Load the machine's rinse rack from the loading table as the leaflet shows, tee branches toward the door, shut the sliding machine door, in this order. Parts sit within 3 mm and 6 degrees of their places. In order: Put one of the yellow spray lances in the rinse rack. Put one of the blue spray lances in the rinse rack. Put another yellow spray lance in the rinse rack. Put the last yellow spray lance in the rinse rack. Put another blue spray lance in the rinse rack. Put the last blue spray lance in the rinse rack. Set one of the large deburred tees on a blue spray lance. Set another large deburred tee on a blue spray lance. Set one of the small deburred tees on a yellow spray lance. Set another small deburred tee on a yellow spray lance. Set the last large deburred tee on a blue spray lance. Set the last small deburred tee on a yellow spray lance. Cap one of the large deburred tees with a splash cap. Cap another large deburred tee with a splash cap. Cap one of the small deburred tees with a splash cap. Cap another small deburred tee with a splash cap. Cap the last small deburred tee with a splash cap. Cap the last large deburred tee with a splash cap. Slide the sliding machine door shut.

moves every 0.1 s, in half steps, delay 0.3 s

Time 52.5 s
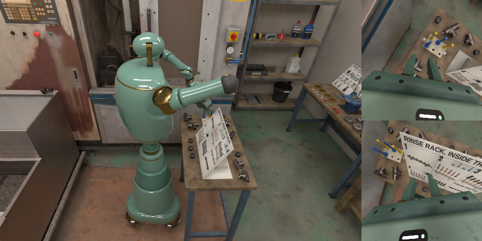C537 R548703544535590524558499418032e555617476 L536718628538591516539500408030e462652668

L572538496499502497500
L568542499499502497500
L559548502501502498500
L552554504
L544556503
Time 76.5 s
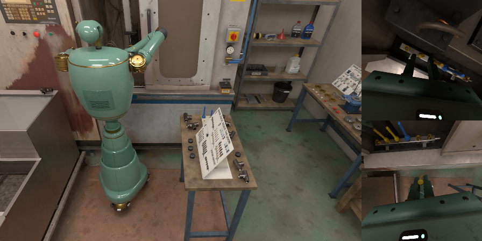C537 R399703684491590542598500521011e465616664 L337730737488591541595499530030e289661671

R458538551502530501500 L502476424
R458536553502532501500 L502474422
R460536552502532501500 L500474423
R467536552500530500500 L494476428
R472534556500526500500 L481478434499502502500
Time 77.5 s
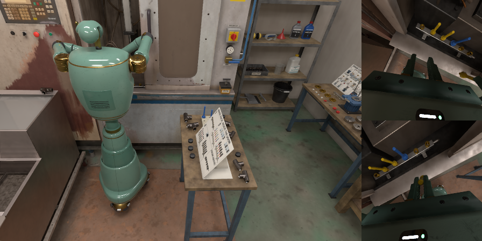C537 R384718707511591541597499476011e438631677 L335714701488590541596500528030e270648664

R508528577 L432494459500516500500
R510536574 L437496463498514499500
R514542569 L449498469497512501500
R518546557 L465500479499510502500
R518544545 L479500486500506500500
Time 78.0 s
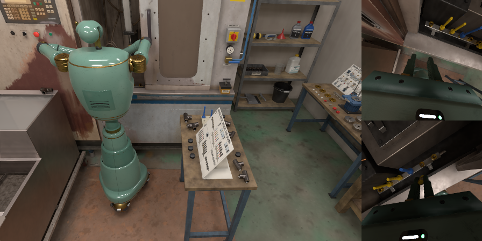C537 R384725730512591540596499473011e434640679 L316710688495591542599500513030e250645647

R515536529
R511524517
R506514506 L500506500
hold
hold
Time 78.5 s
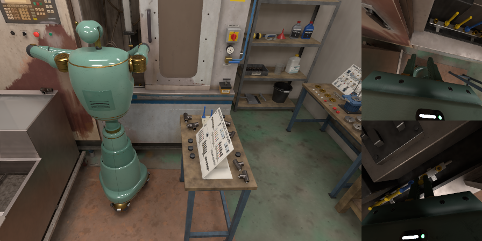C537 R387735743512591541596499473011e429652680 L308708682498591542600499505030e242645634

hold
R500506500
R500508500
R501510498
R501512498
R501514498
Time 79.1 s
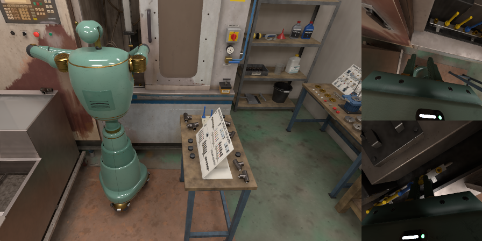C537 R388736744512590541596499473011e429653680 L308709682498591542600500505030e242645634

R503514499
R503514499
R503516499
R501516498
R501516498
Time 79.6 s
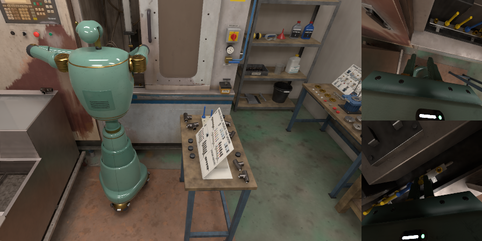C537 R388738744512590541596499473011e429654680 L308709682498591542600500505030e242645634

R501516498
R501514498
R501514498
R500516500
R500516500
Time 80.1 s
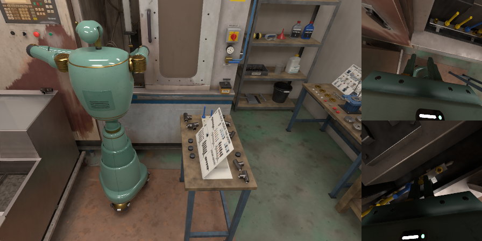C537 R389741744512590541596499473011e429656679 L308709682498591542600500505030e242645634

R500516500
R501516498
R503516499
R503516499
R503516499
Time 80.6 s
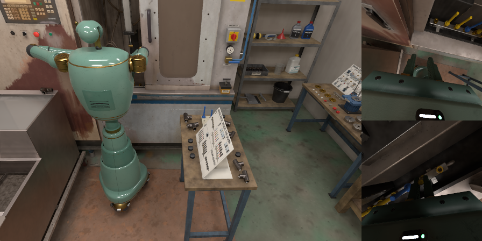C537 R389743744512590541596499473011e428658679 L308709682498591542600500505030e242645634

R503516499
R503516499
R503518499
R503520499
R502502501 L502502501
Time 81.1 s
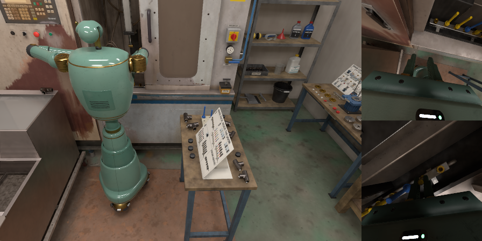C537 R389746744511590541596500473011e427661679 L308709682498591542600500505030e242645634

R503502499
hold
hold
hold
hold
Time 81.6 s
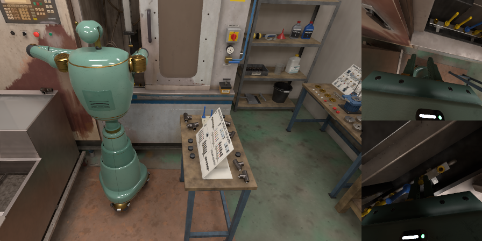C537 R388747744512590541596500473011e427661679 L308708683498591542600500505030e242645634

R504502499500500500519
hold
hold
hold
hold
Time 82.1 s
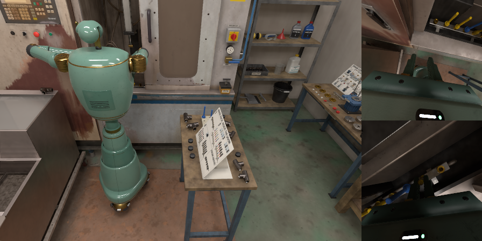C537 R388747744512590541596500474012e427661679 L308708683498591542600500505030e242645634

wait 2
R501496498
R499486497
R499468497
R499452496
R501442485
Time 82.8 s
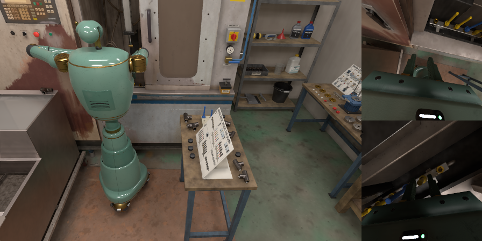C537 R389746744512590541596500474030e428660679 L308708682498591542600500505030e242645634

R501444473
R501452456
R498462440
R498470429
R497472425
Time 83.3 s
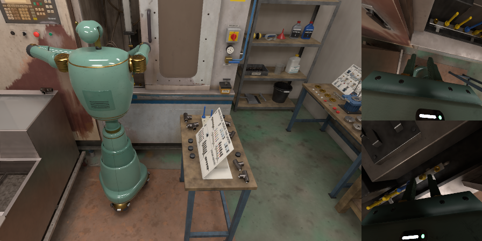C537 R389732741512590542596500474030e433648680 L308708682498591542600500505030e242645634

R495474424
R495474424498502499500
R498474423
R497474425498500499500
R498474427498496499500
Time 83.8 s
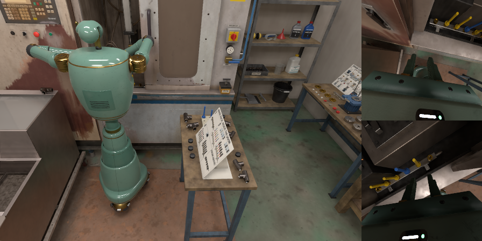C537 R388722725511590542596500474030e439635678 L308708682498591542600499505030e242645634

R501476430498492499500
R511478440498486499500
R518482449498478499500
R522486455498472499500
R526486458500470500500
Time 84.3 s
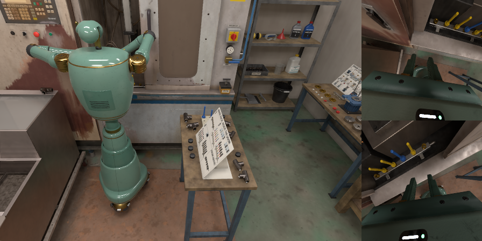C537 R388713704511590542597500476030e443625675 L308708682498591542600499505030e242645634

R528486457500468500500
R528486457498468499500
R523488459498470499500
R518490466500474500500
R514496478500482500500
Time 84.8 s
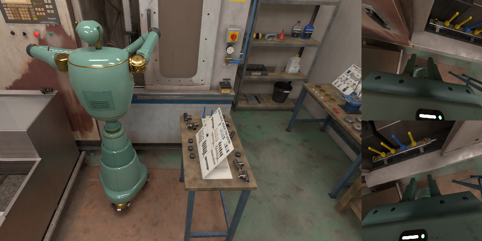C537 R394707691500590543600500501030e454619670 L308708682498591542600499505030e242645634

R509500486498490499500
hold
R501504498
hold
hold
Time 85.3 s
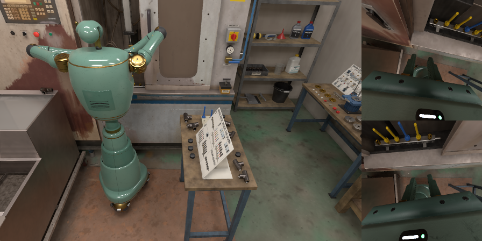C537 R399704684491590542598500522030e464616664 L308708682498591542600500505030e242645634

B500499498
B499495492
B499488484
B498482475
B497477467
B496471459
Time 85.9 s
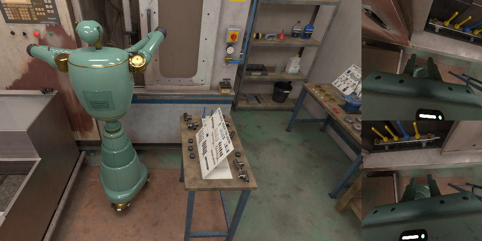C537 R400703683492591541598499521030e466616663 L309708683499591542600499504030e243645636

B496466451
B495461444
B494457438
B493453433
B492450428
